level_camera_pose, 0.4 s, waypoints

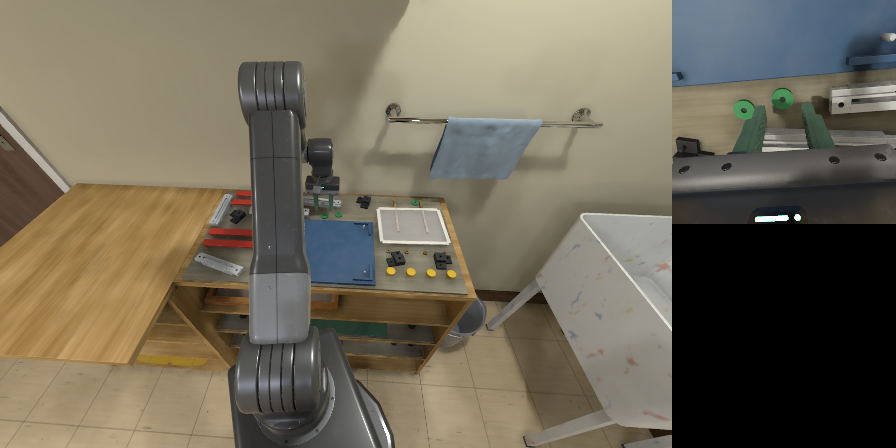R -44 651 713, 0 100 0, -100 0 6, 38. Base. Camera 1486, 0 72 69, 100 0 0
R489663428500600500400500506038 B500500500

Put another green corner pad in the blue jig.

R489671428
